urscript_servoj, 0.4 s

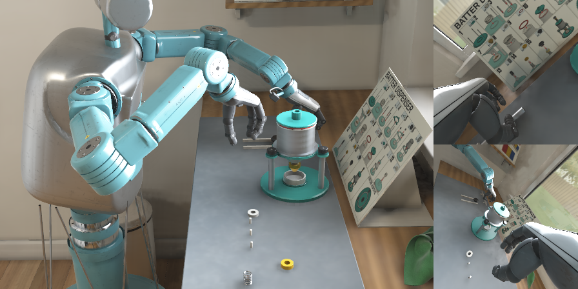R joints 104 78 -59 120 103 -80 6, 449 -293 272, 0 0 -100, 77 64 0, 37, tips 15 21 124, 23 73 126, 7 73 125. L joints 95 38 -90 91 51 -65 63, 645 180 56, 0 0 -100, -100 -1 0, 13, tips 17 -27 106, 17 -67 107, 7 -43 74. Torso joints 200. Base. Camera 448 -1522 865, -4 89 -45, 100 3 -3
servoj([1.8110, 1.3545, -1.0320, 2.0909, 1.7998, -1.3945, 0.1024]) # right
rq_move(156) # right
set_thumb([0.015, 0.021, 0.124]) # right
set_index([0.023, 0.073, 0.126]) # right
set_middle([0.007, 0.073, 0.125]) # right
servoj([1.6522, 0.6559, -1.5736, 1.5905, 0.8850, -1.1367, 1.1034]) # left
rq_move(221) # left
set_thumb([0.017, -0.027, 0.106]) # left
set_index([0.017, -0.067, 0.107]) # left
set_middle([0.007, -0.043, 0.074]) # left
set_torso([0.200])
set_base([0.000, 0.000, 0.0000])

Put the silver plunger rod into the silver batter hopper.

servoj([1.6052, 0.6432, -1.5825, 1.5618, 0.8414, -1.0980, 1.1172]) # left
rq_move(220) # left
